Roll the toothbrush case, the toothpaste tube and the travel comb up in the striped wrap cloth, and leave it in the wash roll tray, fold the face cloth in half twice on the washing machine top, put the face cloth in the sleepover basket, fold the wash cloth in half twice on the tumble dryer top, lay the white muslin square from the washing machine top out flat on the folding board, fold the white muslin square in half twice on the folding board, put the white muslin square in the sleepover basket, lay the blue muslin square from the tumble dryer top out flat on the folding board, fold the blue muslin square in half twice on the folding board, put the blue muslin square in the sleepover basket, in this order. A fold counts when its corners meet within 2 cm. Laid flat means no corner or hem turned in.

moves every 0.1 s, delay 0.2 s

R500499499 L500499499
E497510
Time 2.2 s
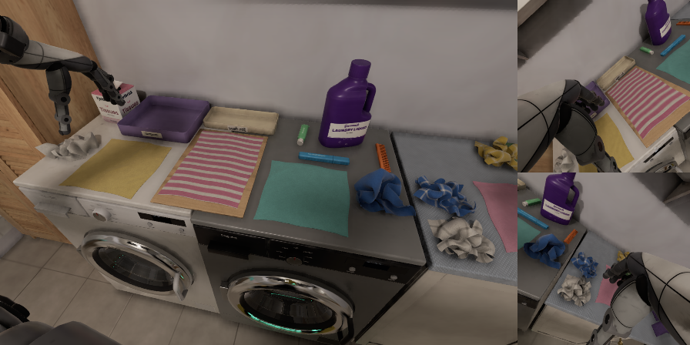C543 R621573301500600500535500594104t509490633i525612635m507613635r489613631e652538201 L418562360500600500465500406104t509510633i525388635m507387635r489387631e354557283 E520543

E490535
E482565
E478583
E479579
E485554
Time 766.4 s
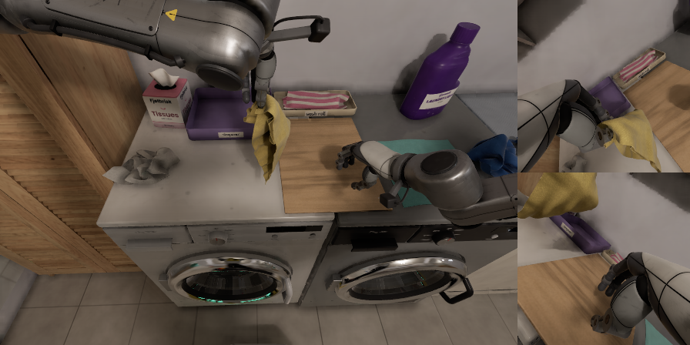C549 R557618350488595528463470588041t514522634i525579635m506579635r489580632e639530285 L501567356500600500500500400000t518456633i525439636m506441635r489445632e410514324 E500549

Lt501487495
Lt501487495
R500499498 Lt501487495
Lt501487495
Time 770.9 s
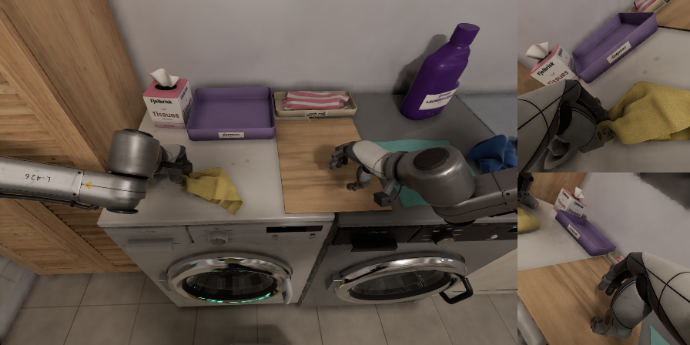C549 R551617350488596525456473586046t514520634i525581635m506582635r489582632e637529290 L448628356500600499500499400000t518456633i525439636m506441635r489445632e367552301 E500549

R462495496496486497500t500499500i500501500m500501500r500502500e471485528 L498498507501505501500t501487495
R462495496496487498500t499496500i500504500m500504500r500504500e470486527 L498498504501506500500t501487495
R461496497495487498500t500499500i500501500m500501500r500501500 L498499504500507500500t501487495
R461500497496489497500t499496500i500504500m500504500r500504500 L497500504500507500500t501487495
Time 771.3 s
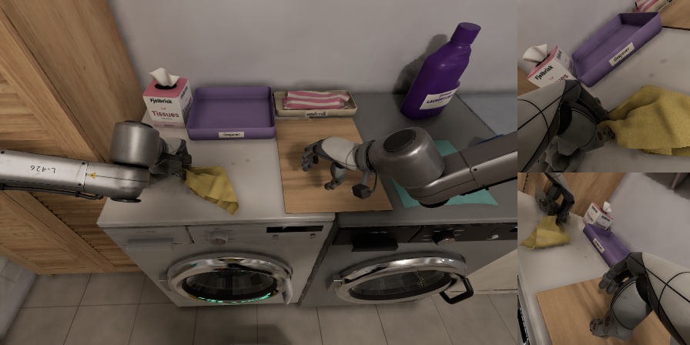C549 R534616348489598517439480576052t513517634i525585635m506585635r489586632e627523301 L448628362500600500496500400000t518456633i525439636m506441635r489445632e368551301 E500549

R462503498498491497500t500499500i500501500m500501500r500501500 L498499504500507500500t501487495
R462505498498493498500t499496500i500504500m500504500r500504500 L498499503500507500500t501487495e499494499
R463505498498494498500t500499500i500501500m500501500r500501500 L498499503501507500500t501487495
R462505497498493498500t499496500i500504500m500504500r500504500 L498499504501506500500t501487495
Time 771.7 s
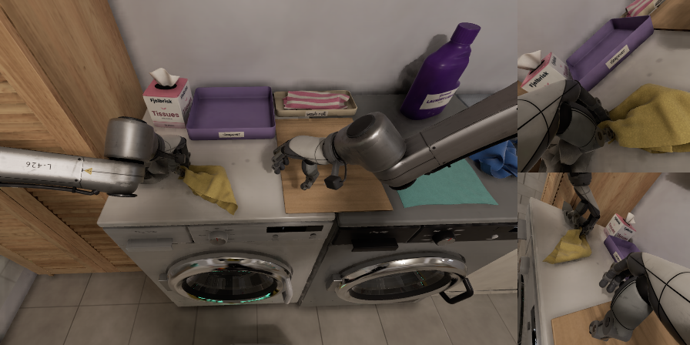C549 R518616347491599509426487566059t513514634i525588635m506588635r489589632e612519313 L447628364500600500486499401000t518456633i525439636m506441635r489445632e367550300 E500549

R462505497498493498500t500499500i500501500m500501500r500501500e458497520 L498499504500506499500t501487495
R462504498499494498500t499496500i500504500m500504500r500504500 L499498504500507499500t501487495
R464504499499494498500t499494500i500506500m500506500r500506500 L498498504500507500500t501487495
R477502499499496499500t499493500i500507500m500507500r500507500 Lt501487495
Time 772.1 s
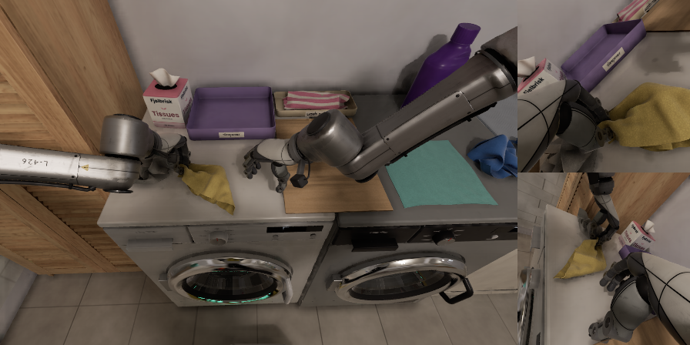C549 R502619347493600505420492559065t512511634i525591635m506591635r489592632e595517322 L446628366500600500477500403000t518456633i525439636m506441635r489445632e367548299 E500549

R492499499500498500500 Lt501487495
Lt501487495
Lt501487495
Lt501487495
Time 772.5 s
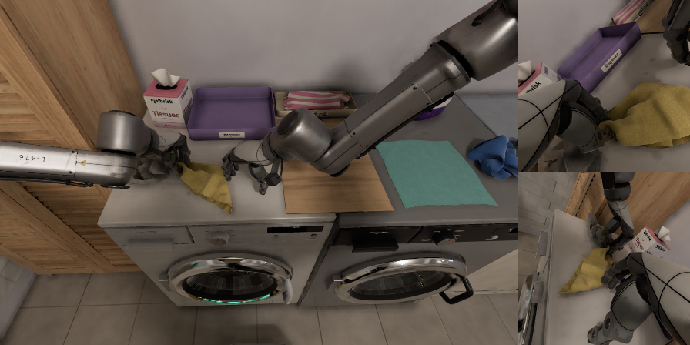C549 R492621347496600503416495554078t511504634i525598635m506598635r489599632e584516326 L446628367500600500471500404000t518456633i525439636m506441635r489445632e367547298 E500549

R500500499 Lt501487495
L501500499t501487495
R502500500 L502500499500501500500t501487495
Lt501487495
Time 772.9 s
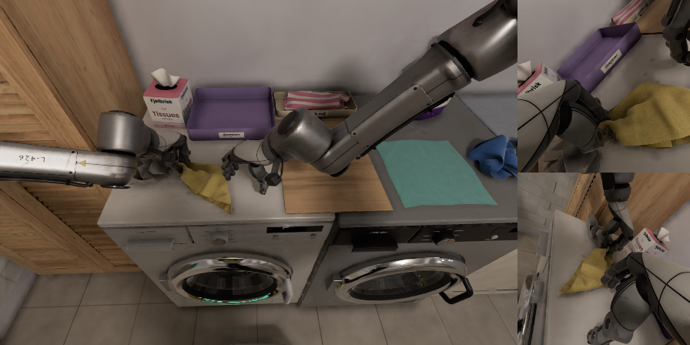C549 R492621347495600503416494554079t511504634i525598635m506599635r489599632e584517326 L446628367500600500471500404000t518456633i525439636m506441635r489445632e366547298 E500549

Lt501487495
Lt501487495
Lt501487495
Lt501487495
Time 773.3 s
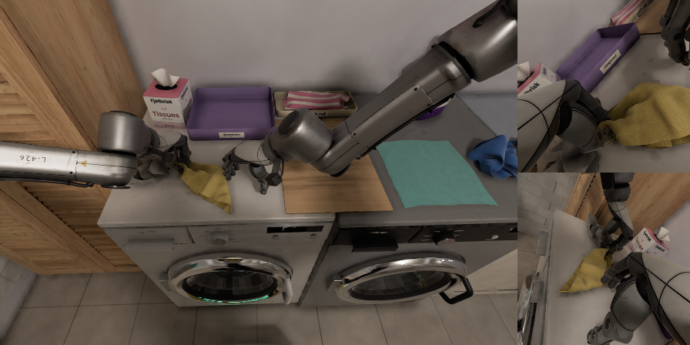C549 R492621347495600503416494554079t511504634i525598635m506599635r489599632e585517326 L446628367500600500470500405000t518456633i525439636m506441635r489445632e367547298 E500549

Rt500497500i498504501m499487497r500494499 Lt501487495
Rt499492501i495508501m499463482r499469491 Lt501487495
Rt498489500i493511500m500454462r500448467 Lt501487495
Rt499490499i494509499m501468455r501455450 Lt501487495
Ri496505499m501486470r502478456 Lt501487495
Lt501487495
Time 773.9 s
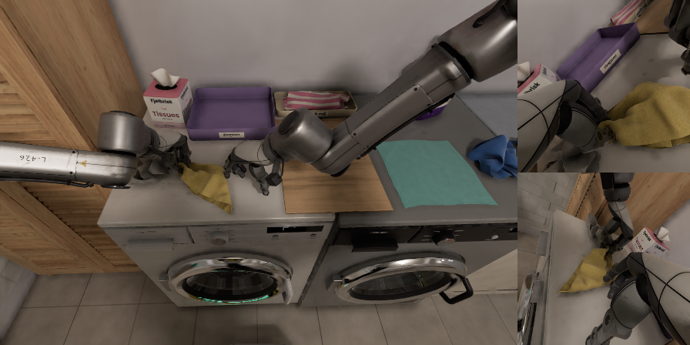C549 R492621347495600503416494554073t509495634i520607636m505561615r487565619e585517326 L446628367500600500470500405000t518456633i525439636m506441635r489445632e366547298 E500549

Rm500498493r500499493 Lt501487495
Rr500501495 Lt501487495
Lt501487495
Rr500501497 Lt501487495
